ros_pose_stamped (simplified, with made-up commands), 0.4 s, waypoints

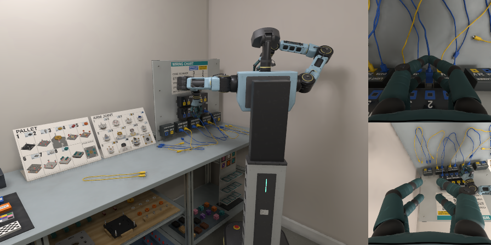R 403 -18 530, 45 37 -81, -64 77 0, 25, tips 19 -20 131, 19 20 131, -19 20 131, -19 -20 131. L 446 436 183, 1 1 -100, -76 65 -1, 0, tips 19 2 131, 19 -6 132, -19 -13 130, -19 12 130. Base. Camera -1465 305 626, 96 12 -25, 12 -99 -2
right_pose: {position: {x: 0.4031, y: -0.0176, z: 0.5300}, orientation: {x: -0.325, y: 0.895, z: 0.105, w: 0.287}}
right_gripper: {position: 0.0247}
right_thumb: {thumb_x: 0.0186, thumb_y: -0.0204, thumb_z: 0.1310}
right_index: {index_x: 0.0186, index_y: 0.0205, index_z: 0.1309}
right_middle: {middle_x: -0.0186, middle_y: 0.0200, middle_z: 0.1311}
right_ring: {ring_x: -0.0186, ring_y: -0.0202, ring_z: 0.1309}
left_pose: {position: {x: 0.4463, y: 0.4355, z: 0.1833}, orientation: {x: -0.416, y: 0.909, z: 0.000, w: 0.007}}
left_gripper: {position: 0.0000}
left_thumb: {thumb_x: 0.0187, thumb_y: 0.0025, thumb_z: 0.1307}
left_index: {index_x: 0.0186, index_y: -0.0064, index_z: 0.1325}
left_middle: {middle_x: -0.0186, middle_y: -0.0133, middle_z: 0.1304}
left_ring: {ring_x: -0.0186, ring_y: 0.0120, ring_z: 0.1304}
base: {forward: 0.0000, left: 0.0000, turn_left: 0.000}

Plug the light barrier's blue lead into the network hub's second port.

right_pose: {position: {x: 0.4033, y: -0.0173, z: 0.5298}, orientation: {x: -0.325, y: 0.895, z: 0.105, w: 0.287}}
right_gripper: {position: 0.0250}
right_thumb: {thumb_x: 0.0186, thumb_y: -0.0202, thumb_z: 0.1310}
right_index: {index_x: 0.0186, index_y: 0.0208, index_z: 0.1312}
right_ring: {ring_x: -0.0186, ring_y: -0.0196, ring_z: 0.1310}
left_pose: {position: {x: 0.4624, y: 0.4583, z: 0.1847}, orientation: {x: -0.417, y: 0.908, z: -0.014, w: -0.036}}
left_thumb: {thumb_x: 0.0186, thumb_y: -0.0241, thumb_z: 0.1117}
left_index: {index_x: 0.0186, index_y: 0.0346, index_z: 0.0993}
left_middle: {middle_x: -0.0186, middle_y: 0.0241, middle_z: 0.1047}
left_ring: {ring_x: -0.0186, ring_y: -0.0250, ring_z: 0.1044}
base: {forward: 0.0001, left: 0.0001, turn_left: 0.000}
